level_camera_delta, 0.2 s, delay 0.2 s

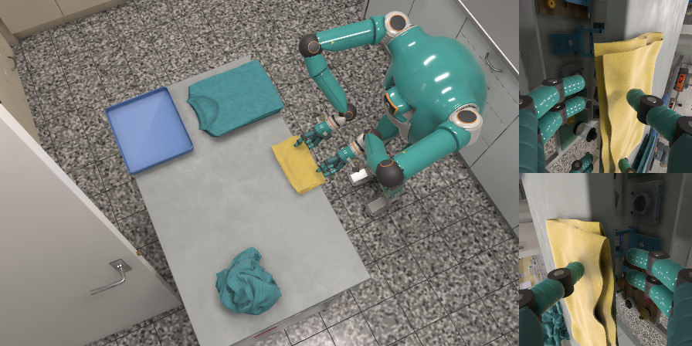R 155 1801 916, -77 53 -35, 48 85 23, 40, tips 0 -29 145, 12 28 147, -12 28 147. L 239 1792 797, -77 53 -35, -49 -85 -21, 40, tips 0 29 146, 12 -28 147, -12 -28 147. Base. Camera 1794, -1 92 40, 100 1 0

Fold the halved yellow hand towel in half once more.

R511500506500500500499t500500500i500499500m500499500 L486501494500500500499t500500500i500500500m500500500
